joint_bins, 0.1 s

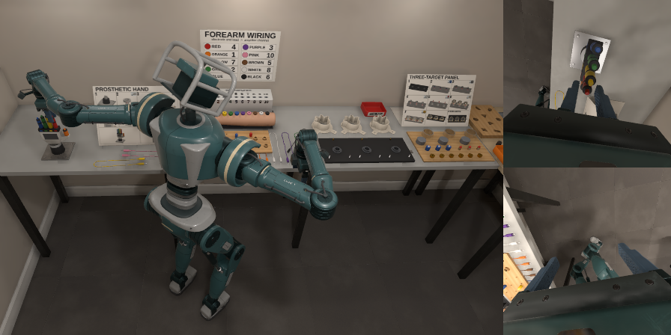R joints 91 91 -84 136 -85 95 -90, 290 -343 1023, 0 0 -100, -71 -70 0, 110. L joints 88 137 -86 60 -90 93 -127, -118 750 1017, 0 0 -100, 76 65 0, 30. Torso joints 425. Base. Camera -728 -755 2120, 60 38 -71, 59 -81 6

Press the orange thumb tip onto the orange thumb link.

128 128 128 128 128 128 128 255 126 128 131 127 129 130 128 69 128 128 128 128
